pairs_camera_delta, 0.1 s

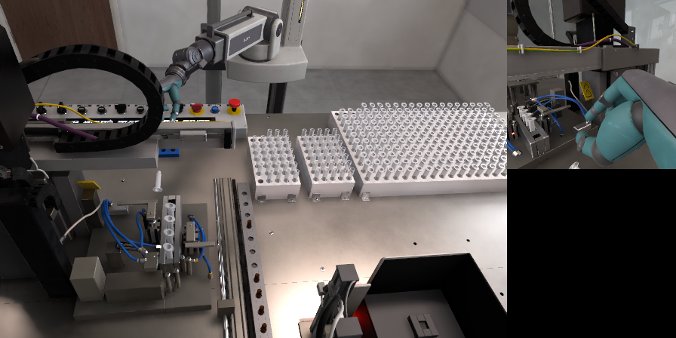R -242 -142 1033, 15 98 -12, -70 1 -72, 5, tips 15 30 121, 16 63 122, 6 36 85, -9 31 77, -18 32 70. Camera 822, 8 -71 -70

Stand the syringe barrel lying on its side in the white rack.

position x=-28 y=+15 z=-8 rotation rx=-7.6 ry=-0.4 rz=+4.6 grip=+6 thumb thumb_x=+0 thumb_y=-3 thumb_z=+1 index index_x=-1 index_y=+7 index_z=+1 middle middle_x=+0 middle_y=+0 middle_z=+2 ring ring_x=+0 ring_y=+1 ring_z=+1 little little_x=+1 little_y=+0 little_z=+2
